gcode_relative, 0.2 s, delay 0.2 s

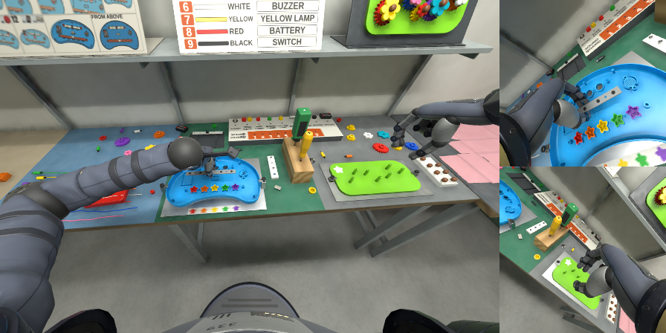R 420 -361 266, 0 0 -100, 97 24 0, 26, tips 15 26 125, 24 67 125, 6 67 126, -10 40 66, -21 39 59. L 508 135 75, 1 0 -100, -100 -9 -1, 13, tips 15 -33 124, 24 -60 125, 6 -61 125, -10 -41 59, -21 -41 53. Base. Head 0 49. Camera 128 0 534, 66 0 -75, 0 -100 0

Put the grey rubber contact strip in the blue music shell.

T1 G91 G1 X0.0 Y0.0 Z0.0 A0.0 B0.0 C0.0 S26.1
T2 G91 G1 X-7.5 Y-2.7 Z-8.5 A0.0 B0.1 C-0.4 S0.0
